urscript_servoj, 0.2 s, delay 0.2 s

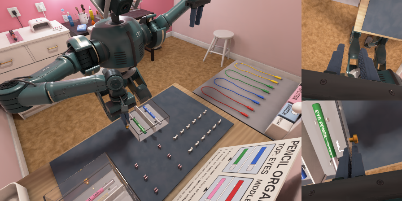R joints 103 60 -99 131 -92 86 75, 366 -217 68, 14 -2 -99, -7 -100 1, 3. L joints 147 50 -101 102 -46 114 -122, 323 235 355, 0 0 -100, 0 -100 0, 28. Torso joints 255. Base. Camera 761 -393 599, -56 45 -70, 65 76 -3
servoj([1.7988, 1.0504, -1.7293, 2.2882, -1.5981, 1.4991, 1.3054]) # right
rq_move(249) # right
servoj([2.5642, 0.8786, -1.7549, 1.7779, -0.7984, 1.9938, -2.1271]) # left
rq_move(189) # left
set_torso([0.255])
set_base([0.000, 0.000, 0.0000])

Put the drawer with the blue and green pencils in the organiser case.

servoj([1.8716, 1.1772, -1.7409, 2.3425, -1.5540, 1.5622, 1.4386]) # right
rq_move(255) # right
servoj([2.5639, 0.8800, -1.7551, 1.7814, -0.7991, 1.9921, -2.1260]) # left
set_torso([0.256])
set_base([0.000, 0.000, 0.0002])
